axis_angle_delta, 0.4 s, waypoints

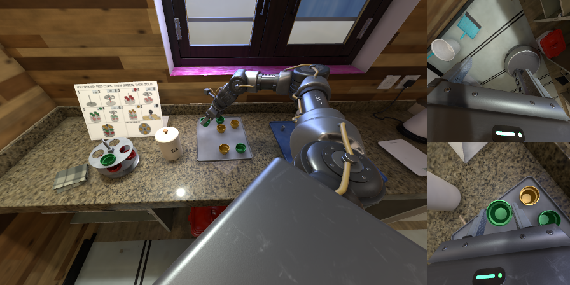R 601 -449 113, 52 24 -82, 41 -91 0, 54. L 338 459 241, 0 0 -100, 0 -100 0, 110. Base. Head -43 47. Camera 109 -54 599, 50 -47 -73, -68 -73 0

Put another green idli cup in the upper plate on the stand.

right position: 5.3 10.0 9.9; rotation: 0.78 -0.62 0.05 0.7; gripper: 4.4
left position: -0.1 0.0 0.0
base: 0.0 0.0 0.0
head: 0.1 0.1
